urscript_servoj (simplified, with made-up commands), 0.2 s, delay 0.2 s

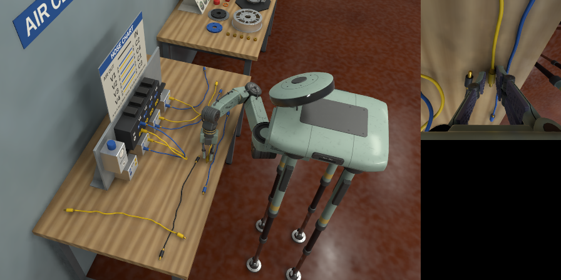R joints 72 89 -65 143 116 -95 -26, 488 35 26, -4 21 -98, -98 -18 0, 21. Torso joints 579. Base. Camera 216 1169 1528, 15 -63 -76, -96 -28 4
servoj([1.2633, 1.5521, -1.1277, 2.4920, 2.0201, -1.6602, -0.4586])
rq_move(211)
set_torso([0.579])
set_base([0.000, 0.000, 0.0000])

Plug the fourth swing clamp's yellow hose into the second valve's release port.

servoj([1.2730, 1.5422, -1.1401, 2.4947, 2.0047, -1.6637, -0.4705])
set_base([0.000, 0.000, 0.0002])
